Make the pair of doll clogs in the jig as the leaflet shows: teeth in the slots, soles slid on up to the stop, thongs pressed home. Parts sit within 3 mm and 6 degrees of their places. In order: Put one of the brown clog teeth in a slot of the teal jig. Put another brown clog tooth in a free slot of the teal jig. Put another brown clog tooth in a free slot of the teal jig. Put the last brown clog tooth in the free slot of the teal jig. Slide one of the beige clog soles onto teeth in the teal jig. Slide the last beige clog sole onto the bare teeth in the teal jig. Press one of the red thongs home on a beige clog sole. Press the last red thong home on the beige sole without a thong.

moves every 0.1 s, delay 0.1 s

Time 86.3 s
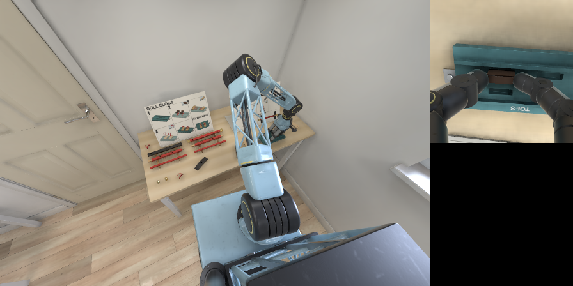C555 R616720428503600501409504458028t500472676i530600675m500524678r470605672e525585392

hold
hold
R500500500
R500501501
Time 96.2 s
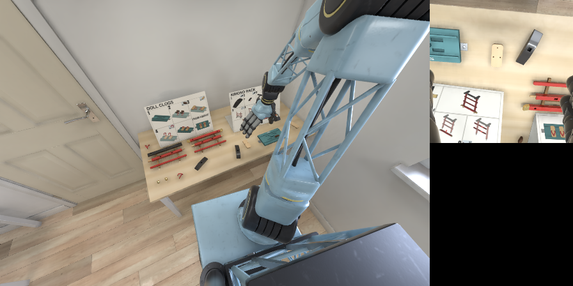C555 R562664397500600500410500457152t500407676i530591678m500591678r470590678e552512317

R494497511t500507500i500493500m500492500r500493500
R489495520t500510500i500491500m500490500r500491500
R484492529t500510500i500490500m500490500r500490500
R479490538501500499500t500509500i500490500m500490500r500490500
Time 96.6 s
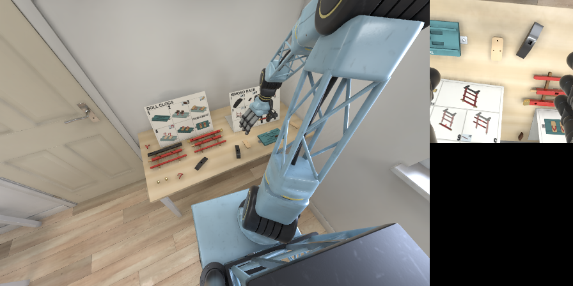C555 R559663403500600500410500457141t500416676i530581678m500580678r470581678e552513320

R474490546t500507500i500490500m500490500r500490500
R472488552502499499500t500506500i500490500m500490500r500490500
R472485554502499499500t500506499i500489500m500490500r500489500
R471485553t500507499i500489500m500489500r500489500
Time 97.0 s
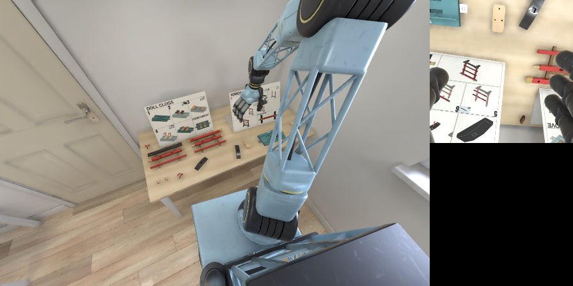C555 R548658423502600501410502456119t500425677i530568678m500568678r470568678e550517329

R469487551502500499500t500508499i500489500m500489500r500489500
R468491551t500509500i500489500m500489500r500489500
R468494551502500499500t500509500i500489500m500489500r500489500
R468495553503500500500t500510500i500488500m500489500r500489500
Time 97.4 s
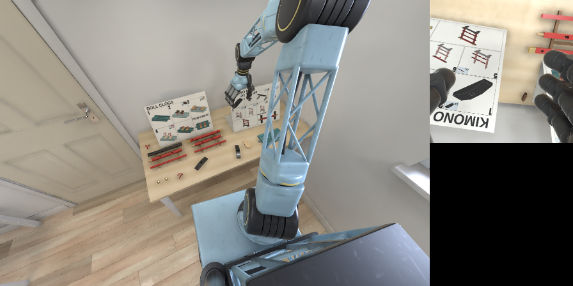C555 R535653445503600503410504456097t500434676i530554678m500554678r470554678e546523342

R468495553503500500500t500510500i500488500m500489500r500488500
R470497550t500510500i500488500m500488500r500488500
R472503545502501500500t500510500i500489500m500488500r500488500
R475511538502502500500t500510500i500489500m500488500r500489500
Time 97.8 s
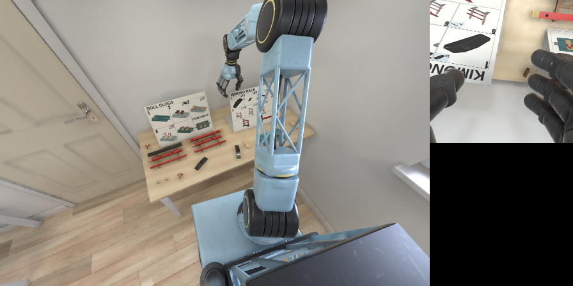C555 R522651466504600505410505457072t500445676i530540678m500540678r470540678e541534357

R477516532502502500500t500511500i500489500m500489500r500489500
R478522529502502501500t500511500i500494500m500494500r500494500
R480527528501503501500t500512500i500494500m500494500r500494500
R482536525501503501500t500512500i500496500
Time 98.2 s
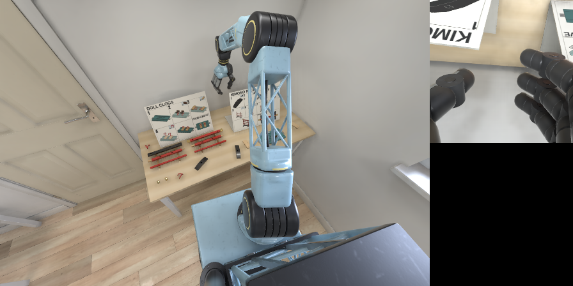C555 R512659480503600506409505460048t500457676i530529678m500529678r470529678e535546369

R484544523501503502500t500512500
R486548519501502503500t500503499i500497499m500497499r500497499
R488549514501501503500t500511497i500493498m500493498r500493498
R490547509501499503500t500503500i500499500m500499500r500499500
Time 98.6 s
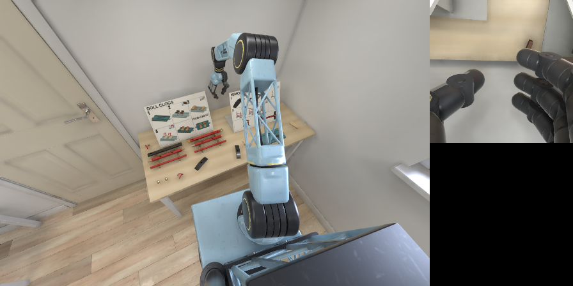C555 R505679490500600505407502463031t500469675i530523677m500523677r470523677e530565383

R491544506501498504500t500504501i500502501m500502501r500502501e498524514
R491541505501496504500t500505499i500499500m500499500r500499500e500524513
R490540505501494504500t500501500i500502500m500502500r500502500e503525512
R490539502500493504500
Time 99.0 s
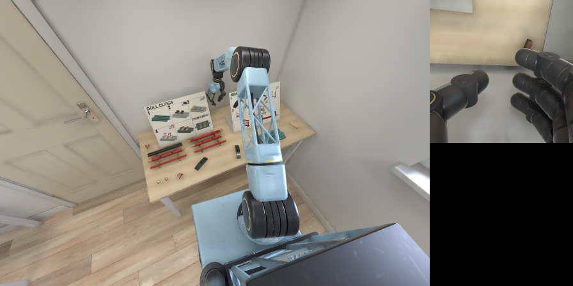C555 R501695492496600505409498459026t500474675i530523678m500523678r470523678e530573387

R489538499500492505500
R488533496500492504500
R488526497500493504500
R490519497500494503500
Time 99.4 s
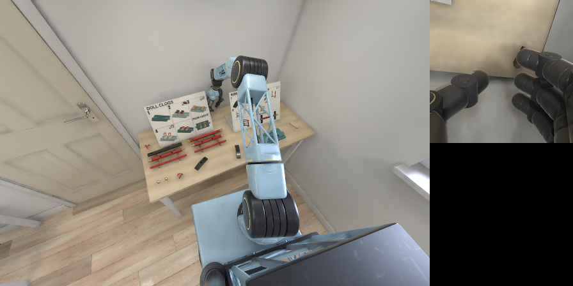C555 R496710491490599504414493449029t500473675i530525678m500525678r470525678e532583392

R493516497501495502500
R495511497501496501500
R497506498500498501500
R499503499500499501500
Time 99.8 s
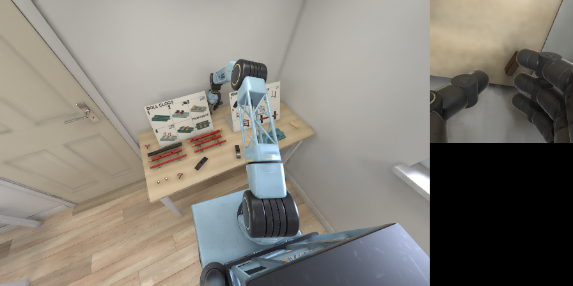C555 R493716490487599503418491444029t500473675i530525678m500525678r470525678e533587394

hold
hold
hold
hold
R497502499
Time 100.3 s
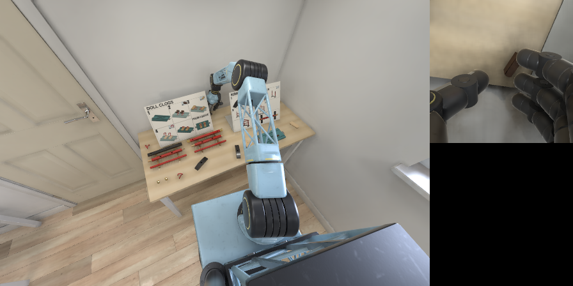C555 R493716490486599503418491443029t500473675i530525678m500525678r470525678e533588394

R494504498
R493506496
R493507495
R494508496
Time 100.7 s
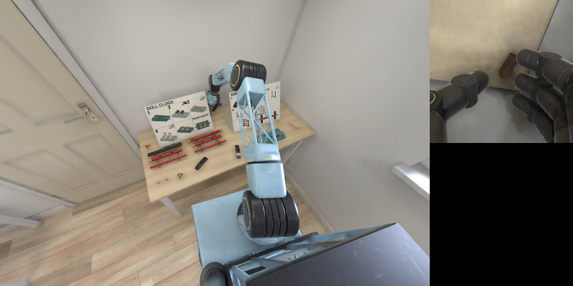C555 R490718489486599503418491443029t500473675i530525678m500525678r470525678e532588394

R495509497
R497508498
R499507498
R500505498
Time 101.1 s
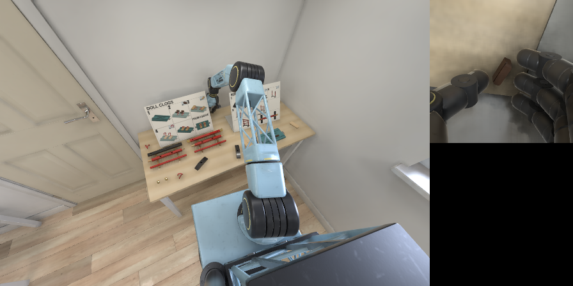C555 R489722488486599503418491443029t500473675i530525678m500525678r470525678e531590394

R500504499
hold
hold
hold
hold
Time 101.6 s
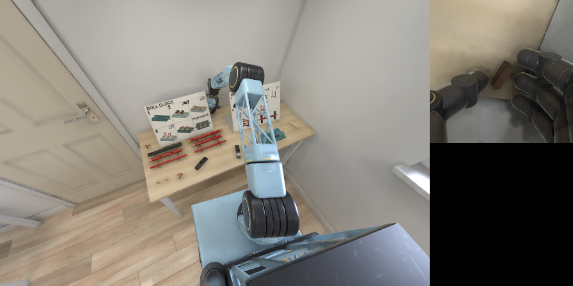C555 R489723488486599503418491443029t500473675i530525678m500525678r470525678e531591395

hold
R500501500t500502500i500497500m500497500r500497500
R500502500t500504500i500496500m500495500r500495500
Ri500496500
R500501500t500504500i500496500m500495500r500495500
Rt500504500i500496500m500495500r500495500
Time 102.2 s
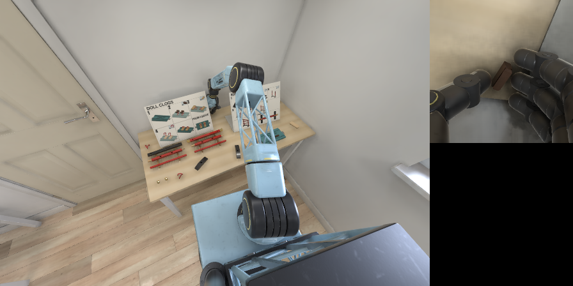C555 R489724488486599503418491443020t500477675i530521678m500520678r470520678e531591395

Rt500504500i500496500m500495500r500495500
Rt500504500i500496500m500495500r500495500
Rt500504500i500496500m500495500r500495500
Rt500504500i500496500m500495500r500495500
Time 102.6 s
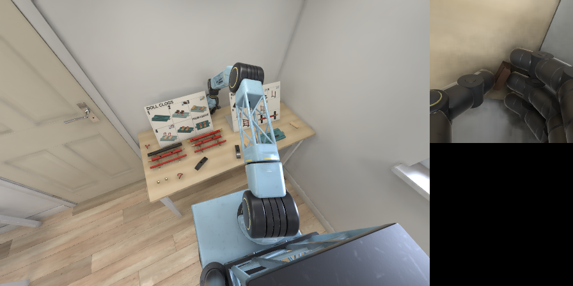C555 R489724488486599503418491443011t500481675i530517678m500515678r470515678e531591395

Rt500504500i500495500m500495500r500495500
Rt500499500i500495500m500499500r500495500
Ri500495500m500500499r500495500
Ri500495500
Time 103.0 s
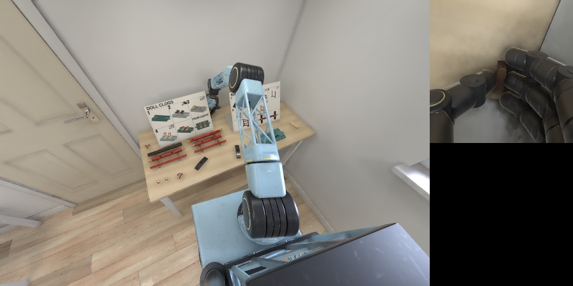C555 R489724488486599503418491443008t500482676i530511678m500513679r470509678e531591395

R501499501t500501500i500501500m500498499r500500499
R502497501500501500500t500505499i500500499m500496499r500500499
R504494501499503500500t500507498i500499499m500495499r500498499
R505491501499504500500t500507498i500498499m500495499
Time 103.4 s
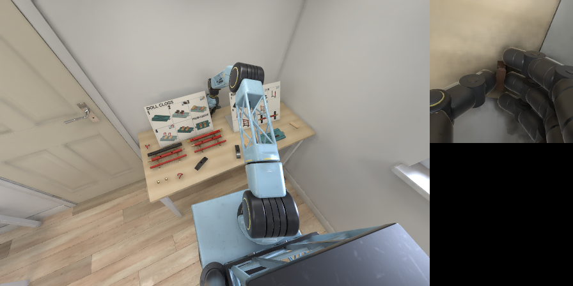C555 R489723488486599503418490444006t500483675i530510677m500513678r470507677e531591395

R507487503500506499500m500494498
R509483504500507499500i500498499m500493497
R511478505499509499500r500499500
R514475505498511499500i500499500m500492498
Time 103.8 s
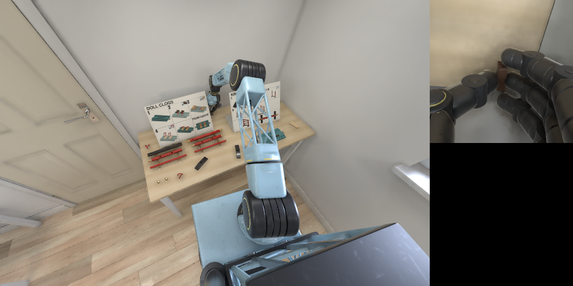C555 R492717489488599504413491452005t500485675i530508677m500513678r470505677e531587394

R515471504499513499500
R516467503499515499500
R516464501499516499500
R515462501499516498500
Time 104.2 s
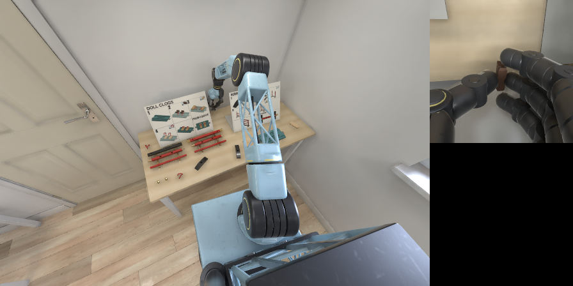C555 R499704491490599505405491471005t500485675i530507677m500513679r470504677e532580391

R514460500498516498500
R512459499498517498500
R512460499498518498500
R510460498499518498500
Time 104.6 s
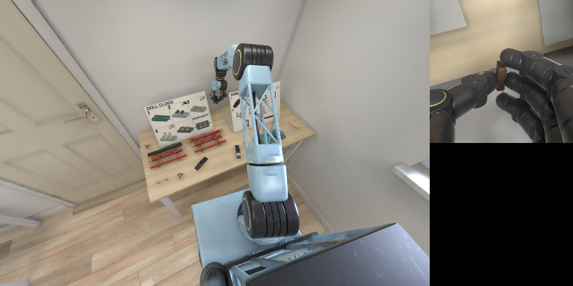C555 R504688491493600505400493495005t500485675i530507677m500513679r470504677e531570386

R510465498498518498500i500499500m500491497r500499500
R509469498498518498500
R509473499498518498500
R509474498498519498500
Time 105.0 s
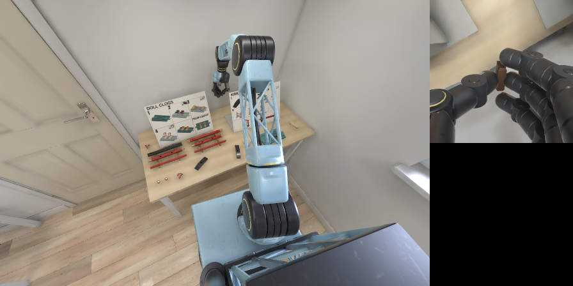C555 R509673490497600504402496522005t500484675i530506677m500512679r470504677e529562381

R509476497498519499500
R509477497499519499500
R509478496499520500500
R509477496499521500500
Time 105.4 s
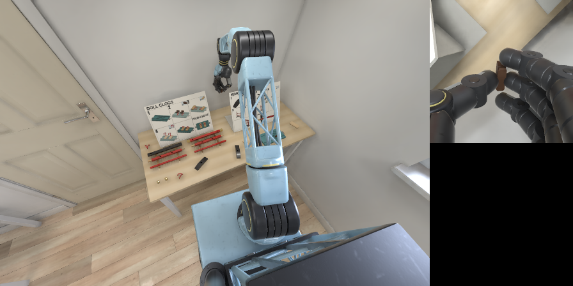C555 R513663489499600503412498548005t500484675i530506677m500512679r470503677e527558378

R510478496498521500500
R511479496498521499500
R511481496498520500500
R510481496499519500500
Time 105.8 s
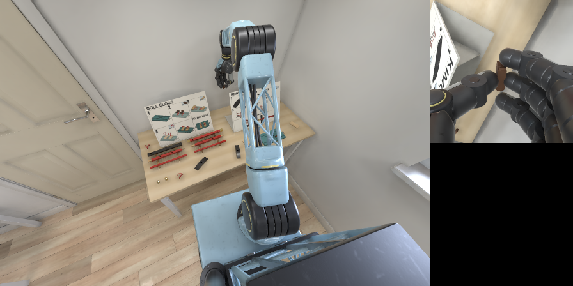C555 R517653487500600501434499575005t500484675i530506677m500512679r470503677e527554375

R509483496499517500500
R507485496499515500500
R506488497499512500500e496495496
R505490498500509500500m500491496
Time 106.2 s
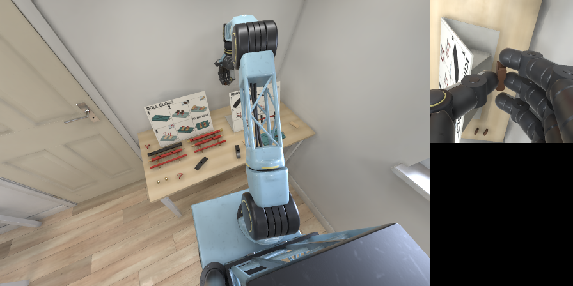C555 R521647485500600500452500588005t500484675i530506677m500512679r470503677e526551373

R502495499500505500500
hold
hold
hold
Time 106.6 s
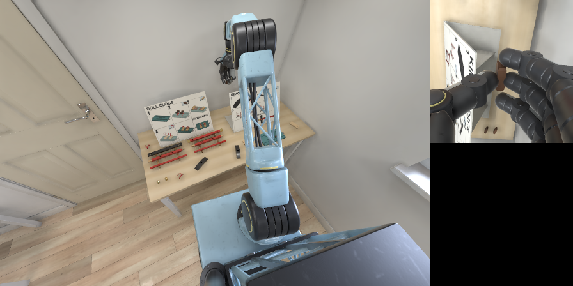C555 R521646485500600500456500590004t500484675i530506677m500512679r470503677e525551372

hold
hold
R504493496
R509486490
R518484481501500499500
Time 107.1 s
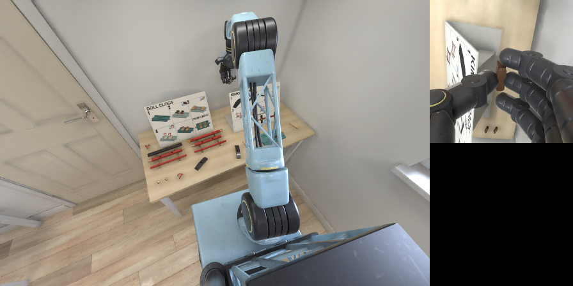C555 R522644484500600500456500590004t500484675i530506677m500512679r470503677e526550371

R526489473502499499500
R534494465
R540497459502499499500
R543498456503499499500
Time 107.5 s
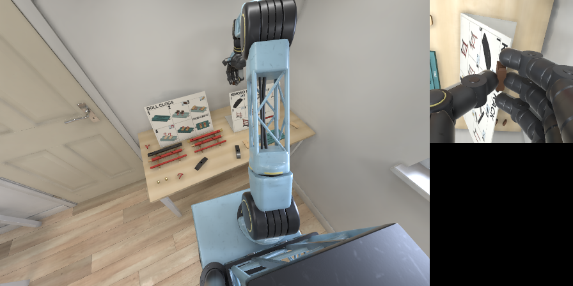C555 R534641472501600503455498589004t500484675i530506677m500512679r470503677e530539362

R543497454503499499500
R543497455502499499500
R543501457502499498500
R541511458502498498500
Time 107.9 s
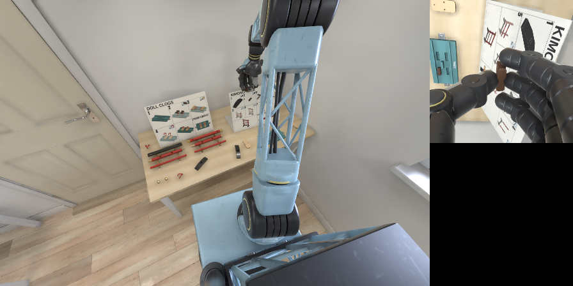C555 R552640453502600507454494588004t500484675i530506677m500512679r470503677e537525345

R538523458502498499500
R532538464502499499500
R524550472502499499500
R514558483
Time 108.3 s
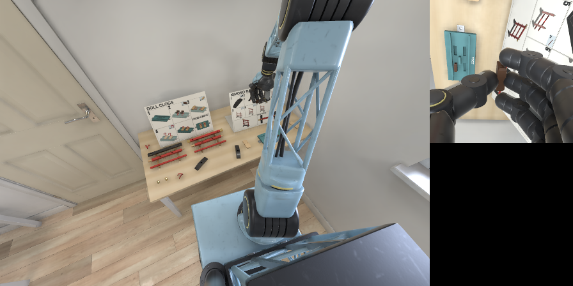C555 R567652438503599511452492587004t500484675i530506677m500512679r470503677e542519336

R507562491501500499500
R502564495501500499500
R501563497
R501562500
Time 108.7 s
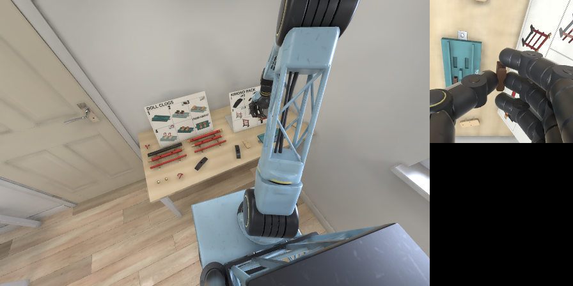C555 R570678433504599513451491587004t500484675i530506677m500512679r470503677e546525345

R500562502
R499559501
R500553499
R501545500
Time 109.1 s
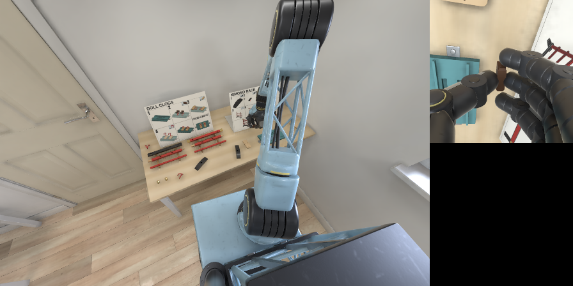C555 R570706434504599512451491587004t500484675i530506677m500512679r470503677e550541364

R502539501
R501532500
R500525499
R500515499
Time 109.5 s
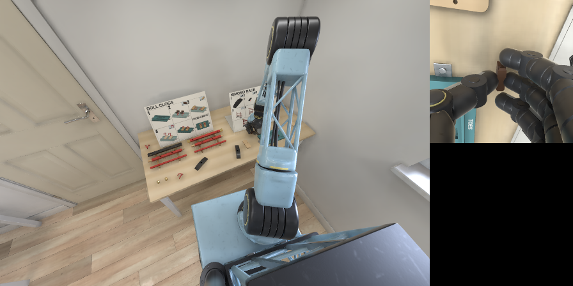C555 R571719434504599513451491587004t500484675i530506677m500512679r470503677e552548371

R500508499
hold
hold
hold
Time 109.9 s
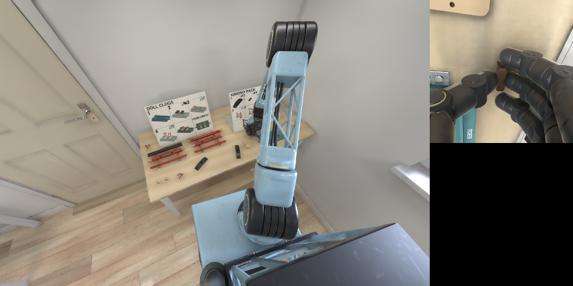C555 R571722434504599513451491587004t500484675i530506677m500512679r470503677e553551373

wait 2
R499501500
R499502500
R499503500
R500504501
R500503501
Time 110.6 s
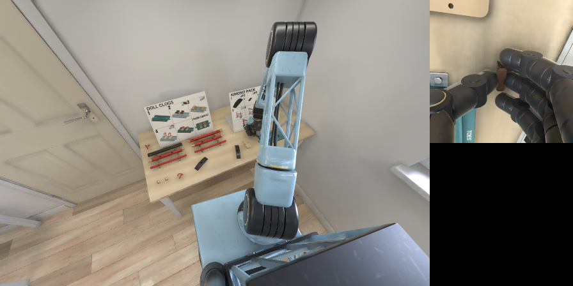C555 R571723433504599513451491587004t500484675i530506677m500512679r470503677e553552373

hold
hold
Rt500503499m500493497
Rt500501500m500497499
Rt500499500m500501500
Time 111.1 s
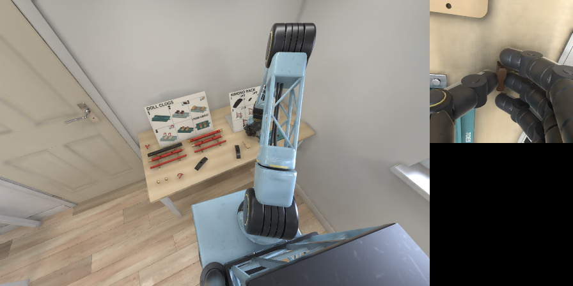C555 R571724434504599513451491587004t500484675i530506677m500512679r470503677e553552374

Ri500501500r500501500
Rt500499500i500502500m500501500r500502500
Rt500499500
Rt500497499i500504500m500503499r500504500
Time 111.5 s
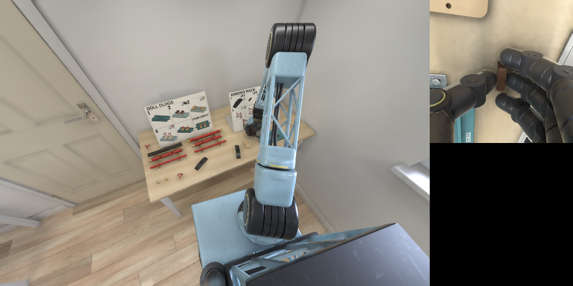C555 R571724434504599513451491587008t500483676i530507677m500514679r470504677e553552374

Rt500493500i500510501m500507500r500510501
Rt500490500i500514501m500509499r500516501
Rt500488501i500515501m500510500r500518501
Rt500488501i500514501m500511500r500516501
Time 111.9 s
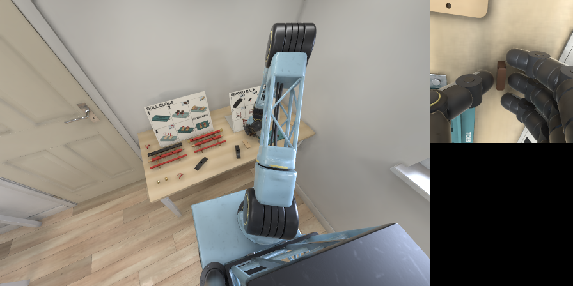C555 R571724434504599513451491587019t500477676i530516677m500520679r470514677e553552374

Rt500490500i500510500r500511500
Rt500492500i500506500
Rt500493500r500503500
Rt500495500
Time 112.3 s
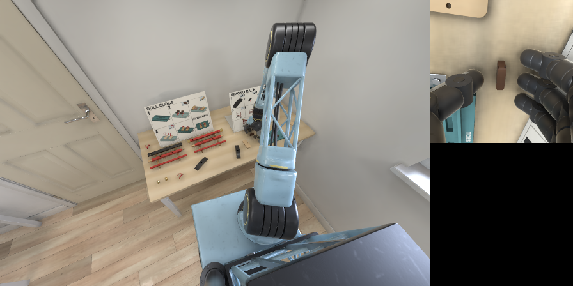C555 R571724434504599513451491587041t500466676i530530678m500530679r470529678e553552374

R500501499
R499501499
hold
R499499499
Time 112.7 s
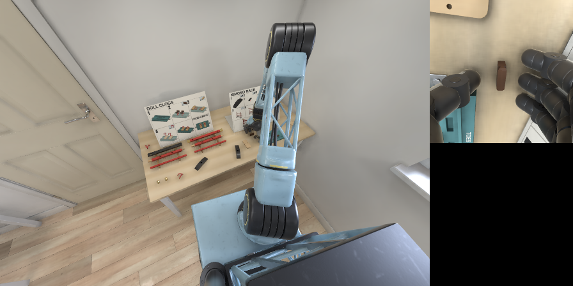C555 R570724434505599513451491587045t500463676i530531678m500531679r470531678e553552374

R500496499
R500491500t500501500
R500482501t500503500e495488491
R500475500t500504500e493483486
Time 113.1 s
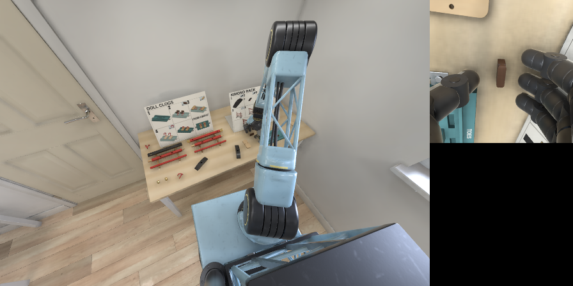C555 R570721433504599513451491587045t500462676i530531678m500531679r470531678e552551373

R499470496t500504500e493479482
R499469492
R498475491
R497484491
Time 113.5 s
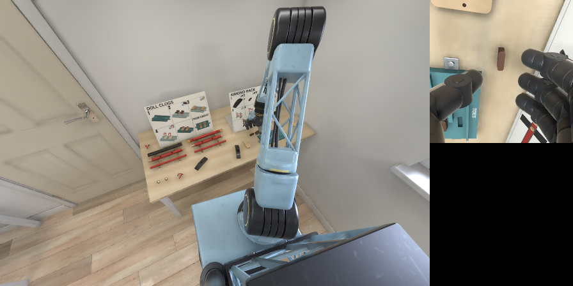C555 R570709432504599514451490587042t500466676i530531678m500531679r470531678e550543366

R498493495
hold
hold
hold
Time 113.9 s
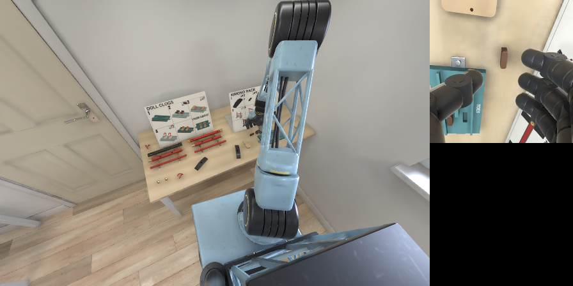C555 R569706430504599513451491587041t500466676i530531678m500531679r470531678e549539362

hold
Ri500501500m500501500r500501500
Rt500492503i500515503m500509502r500513503
Rt500473506i500543503m500528504r500539504
Rt500454503i500567494m500544502r500574490
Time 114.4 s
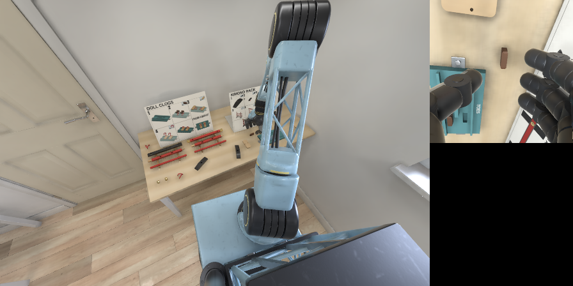C555 R569706430504599513451491587051t500462677i530540680m500536680r470539680e549539362

Rt500450497i500567482m500543498r500570482
Rt500466495i500549477m500533495r500545481
Rt500483496
Rt500491497i500514490r500513490
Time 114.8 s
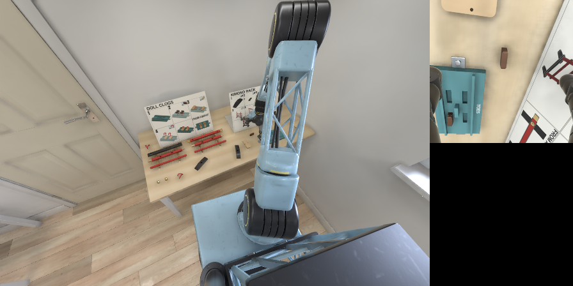C555 R569706430504599513451491587152t500412678i530618662m500588679r470615664e549539362

Rt500496498i500506496
R500500500500499500500t500499499i500503498m500499500
R500498499500496501500t500504500m500495500
R500496499499492501500t500507500m500492500
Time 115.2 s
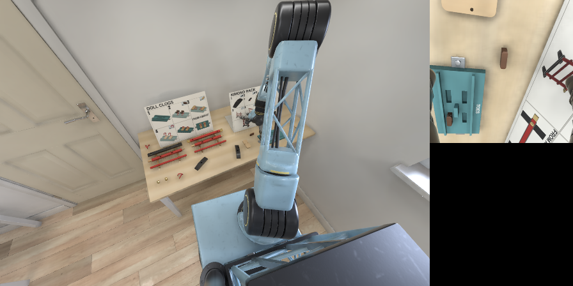C555 R569706430504599513450491586152t500409676i530625657m500589678r470625657e549539362

R501494499498486501500t500510500m500490500
R500494500497482502500t500510499m500490499
R502493501496478502500t500509499m500490499
R503492501496475502500t500507499m500490499
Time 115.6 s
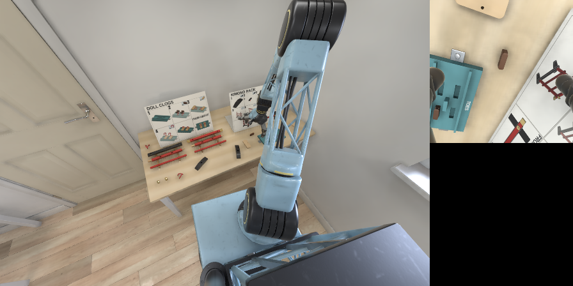C555 R569704429500599510433492574132t500421676i530625657m500576678r470625657e555538360

R501492503495472502500t500506500m500490500
R501493505495472502500t500506500m500490500
R500496506494472501500t500507500m500489501
R500499507495472500500t500508499m500489500
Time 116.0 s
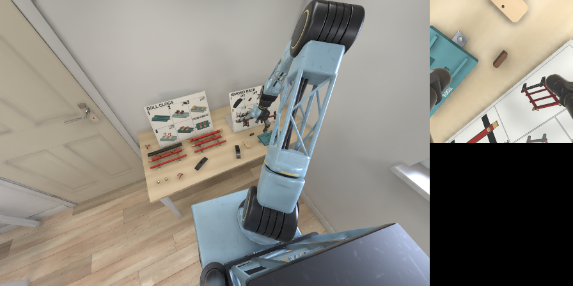C555 R570701431495600502409495541112t500428676i530625657m500563678r470625657e564539359

R500502507495472500500t500509500m500489500
R500506505495472500500t500509500m500489500
R500507503495472499500t500509500m500489500
R499507502495472498500t500509500m500488500e497511511
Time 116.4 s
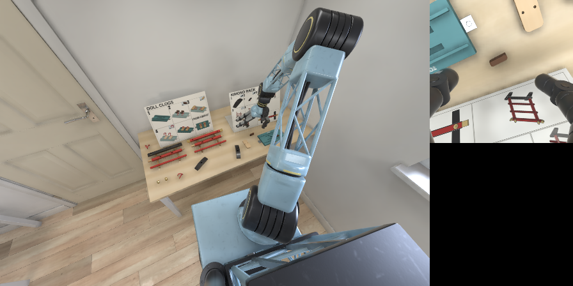C555 R570702433497600493400497501088t500438676i530625657m500550678r470625657e569544362

R499507502496473497500t500509500m500488500e494510511
R498508502496475497500t500509500m500488500
R500510501497479497500t500509500m500495500
R501512500498483497500t500510500m500495500
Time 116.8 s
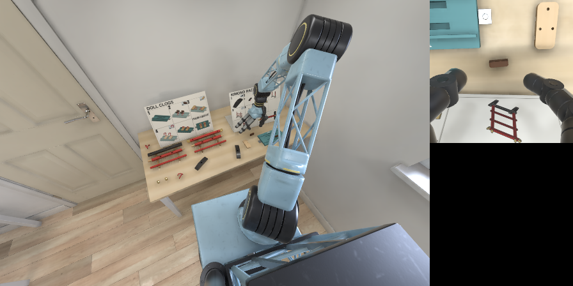C555 R570705434504599487407499463064t500448676i530625657m500535678r470625657e569548367

R500518500499491498500t500511500m500496500
R500522501t500512500
R501519501500500500500t500512500
R501512500t500506499i500499501m500489498r500499501
